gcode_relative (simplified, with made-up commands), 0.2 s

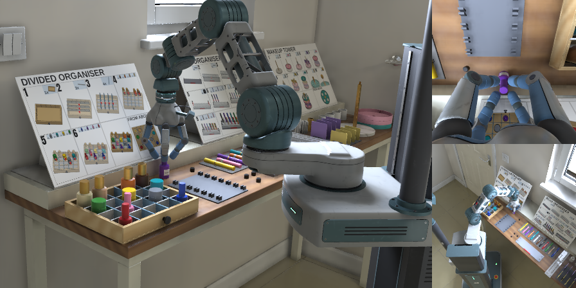R 447 -379 75, 0 0 -100, 100 -1 0, 30, tips 0 -24 157, 24 0 157, 0 25 157, -24 0 157. Base. Camera 512 1222 589, -13 -95 -29, -99 12 5

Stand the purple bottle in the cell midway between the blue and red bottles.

G91 G1 X-0.1 Y-0.5 Z-3.8 A0.0 B0.0 C0.0 S30.1
